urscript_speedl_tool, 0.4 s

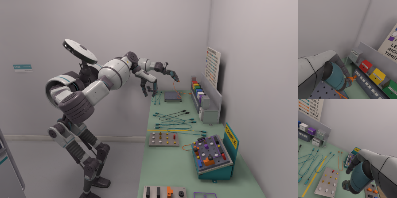R -9 424 1059, 0 100 0, 97 0 -26, 13, tips 22 35 153, 23 81 155, 8 54 93. L 285 575 1818, 58 70 -40, -50 -8 -86, 0, tips 23 -44 153, 24 -71 155, 9 -56 78. Base. Camera 786, -1 40 92, 100 4 0

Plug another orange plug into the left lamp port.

speedl(in_tool([0.000, 0.000, 0.000, 0.00, 0.00, 0.00]), a=5) # right
rq_move(227) # right
set_thumb([0.000, 0.000, 0.000]) # right
set_index([0.000, 0.000, 0.000]) # right
set_middle([0.000, 0.000, 0.000]) # right
speedl(in_tool([-0.013, -0.187, 0.016, 0.57, 0.22, -0.37]), a=5) # left
rq_move(255) # left
set_thumb([0.000, 0.000, 0.000]) # left
set_index([0.000, 0.000, 0.000]) # left
set_middle([0.000, 0.000, 0.000]) # left
set_base([0.000, 0.000, 0.000])
